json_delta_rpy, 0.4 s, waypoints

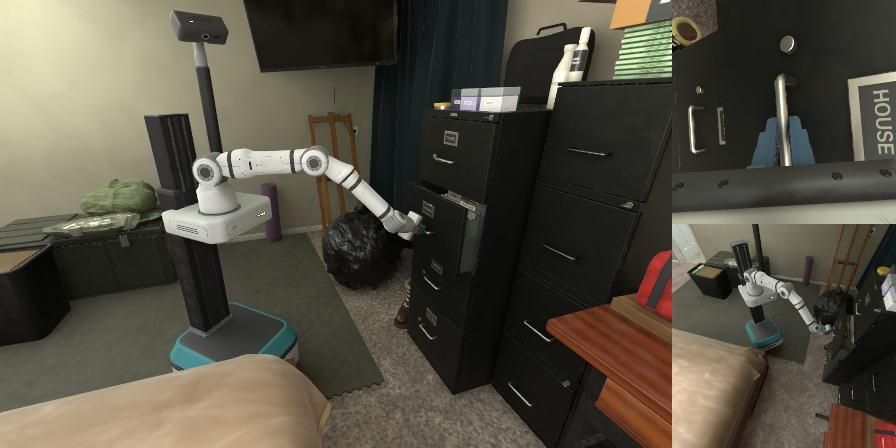R 761 453 108, 28 86 -42, 32 33 89, 11. Camera 1042 -816 655, -45 81 -38, 88 47 -3

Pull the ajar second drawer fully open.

{"arm": {"position": {"x": -110.4, "y": -109.9, "z": -2.2}, "rotation": {"roll": -0.2, "pitch": 0.6, "yaw": 0.3}, "grip": 0.00}}
